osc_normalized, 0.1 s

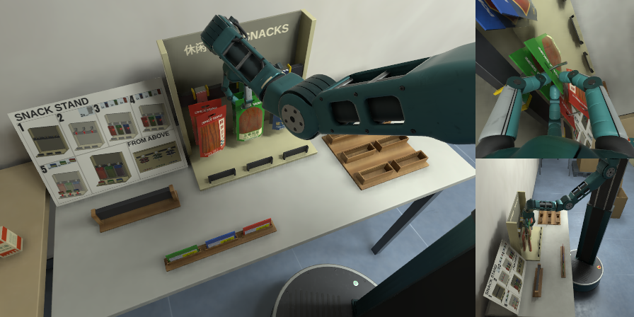R 424 -429 224, 2 -4 -100, 53 85 -2, 16, tips 0 -14 152, 15 8 152, -15 9 153. Base. Camera 329 202 765, 11 -61 -79, -99 -14 -3

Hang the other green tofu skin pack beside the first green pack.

[0.004, 0.001, 0.006, 0.000, 0.000, 0.000, 0.76, 0.000, 0.000, 0.000, 0.000, 0.000, 0.000, 0.006, 0.001, 0.005, 0.000, 0.000, 0.000]
